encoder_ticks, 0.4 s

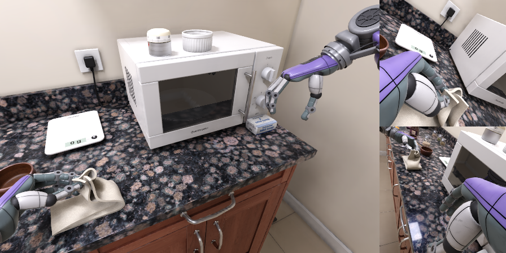R joints 141 81 -105 73 -46 87 129, 446 -430 172, -15 23 -96, 64 77 9, 59, tips 15 9 124, 21 84 125, 4 84 126, -13 84 122. L joints 62 58 -53 120 37 -20 104, 517 64 76, 13 -93 -35, -99 -14 0, 0, tips 16 -44 121, 20 -60 126, 4 -57 124, -13 -54 121. Torso joints 421. Camera 170 -37 410, 75 -35 -56, -42 -91 0
3651,2964,855,2878,1522,3038,3513,59,15,9,124,21,84,125,4,84,126,-13,84,122,2757,2709,1448,3410,2466,1815,3229,0,16,-44,121,20,-60,126,4,-57,124,-13,-54,121,421

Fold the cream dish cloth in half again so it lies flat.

3651,2964,854,2878,1521,3038,3513,59,15,10,124,21,83,125,4,83,126,-13,84,122,2740,2714,1454,3403,2461,1841,3231,0,18,-62,113,20,-43,119,4,-53,122,-13,-54,121,421
